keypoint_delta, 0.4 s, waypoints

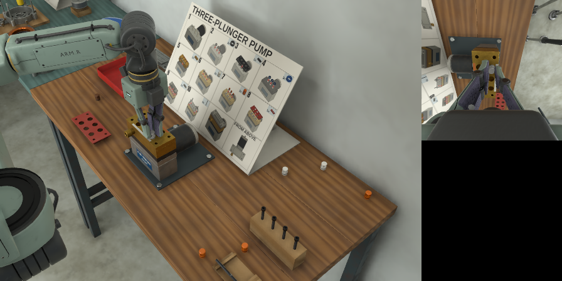R -144 675 752, 0 100 0, -76 0 -65, 11. Base. Camera 826, -1 69 72, 100 1 0

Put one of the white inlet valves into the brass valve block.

R500506501497500496503500504 B500500500
